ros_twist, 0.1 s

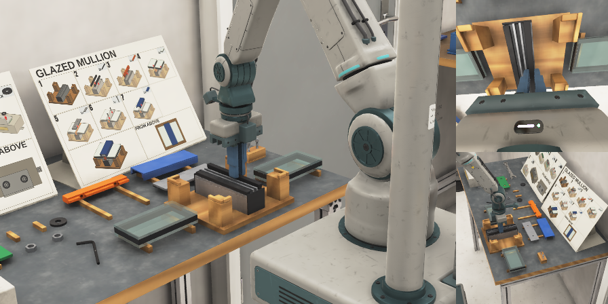R 497 -62 928, 1 0 -100, 2 -100 0, 10. Base. Camera -608 947 1558, 70 -62 -36, -67 -74 -3

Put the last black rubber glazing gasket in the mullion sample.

twist: {linear: {x: -0.001, y: -0.001, z: -0.004}, angular: {x: 0.02, y: 0.02, z: 0.00}}
gripper: {position: 0.025}
cmd_vel: {linear: {x: 0.000, y: 0.000}, angular: {z: 0.00}}
